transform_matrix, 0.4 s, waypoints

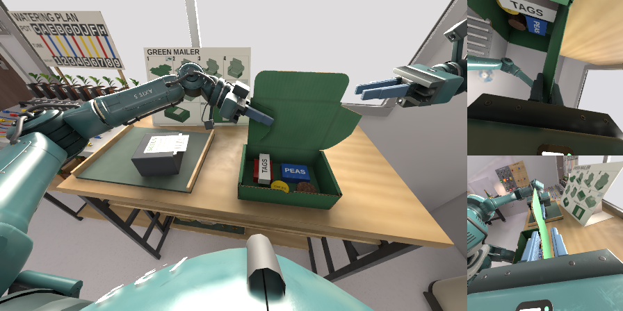R 507 -234 236, 0 97 -22, 100 -1 -2, 24. L 484 -26 163, -1 -91 -41, 100 -1 -2, 10. Base. Head 8 43. Camera 111 11 371, 72 10 -68, 14 -99 0
right matrix: 0.019 1.000 0.003 0.507 0.223 -0.007 0.975 -0.234 0.975 -0.018 -0.223 0.236; gripper: 0.024
left matrix: -0.020 1.000 -0.015 0.484 0.408 -0.005 -0.913 -0.026 -0.913 -0.024 -0.408 0.163; gripper: 0.010
base: 0.000 0.000 0.000
head: 0.141 0.750

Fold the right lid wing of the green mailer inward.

right matrix: 0.020 1.000 -0.004 0.535 0.390 -0.005 0.921 -0.275 0.921 -0.020 -0.390 0.176; gripper: 0.039
left matrix: -0.018 1.000 -0.018 0.485 0.408 -0.009 -0.913 -0.027 -0.913 -0.023 -0.407 0.163; gripper: 0.000
head: 0.138 0.748
